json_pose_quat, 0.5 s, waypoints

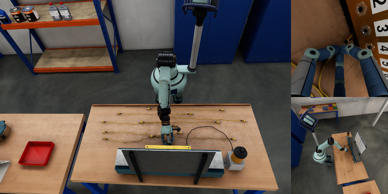R 610 -11 16, 70 12 -70, 49 -79 36, 0, tips 0 -9 145, 6 3 145, -7 5 146. Base. Camera 1204 -18 1310, -62 -11 -78, -6 99 -10
{"arm": {"position": [0.610, -0.011, 0.016], "rotation": [0.068, 0.868, 0.314, 0.378], "gripper": 0.000, "thumb": [0.000, -0.009, 0.145], "index": [0.006, 0.003, 0.145], "middle": [-0.007, 0.005, 0.146]}, "base": [0.000, 0.000, 0.000]}

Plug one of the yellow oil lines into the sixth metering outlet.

{"arm": {"position": [0.572, -0.028, 0.016], "rotation": [0.014, 0.818, 0.430, 0.382], "thumb": [0.000, -0.006, 0.145], "index": [0.003, 0.002, 0.143], "middle": [-0.003, 0.002, 0.143]}}
